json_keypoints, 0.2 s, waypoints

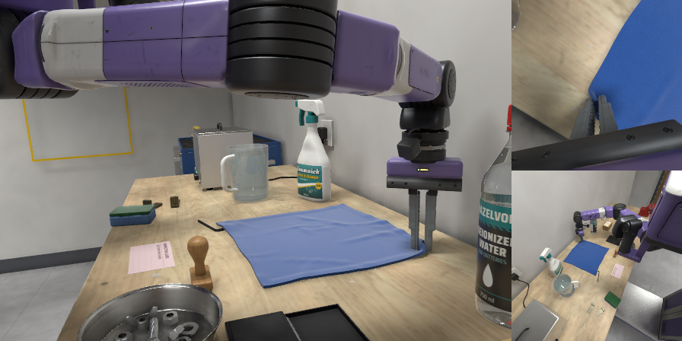R 900 -72 896, 0 0 -100, -76 65 0, 9. Camera 500 -585 1140, 22 96 -18, 97 -23 -5
{"arm": {"points": [900.6, -72.6, 1015.5, 911.6, -82.0, 895.5, 889.3, -63.0, 895.5]}}

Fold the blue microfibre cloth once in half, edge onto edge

{"arm": {"points": [897.1, -69.6, 1014.1, 906.2, -77.4, 894.1, 887.6, -61.6, 894.2]}}
